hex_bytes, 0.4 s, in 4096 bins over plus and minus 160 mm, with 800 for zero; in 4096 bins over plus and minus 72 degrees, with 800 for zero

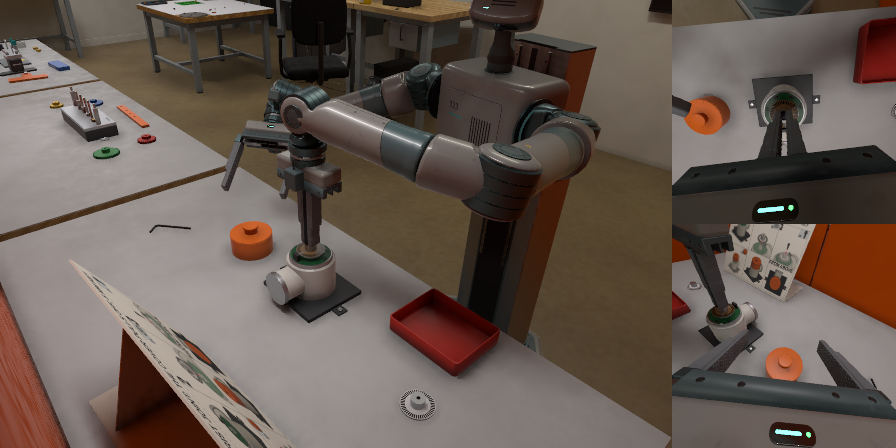R -181 507 976, -23 55 -80, -96 0 27, 128. L -50 533 816, 0 100 0, 70 0 -72, 8. Base. Camera 665, 0 52 85, 100 0 0

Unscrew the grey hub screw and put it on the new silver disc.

8008008008008008000087F58047FE8008082C0FFF800800800
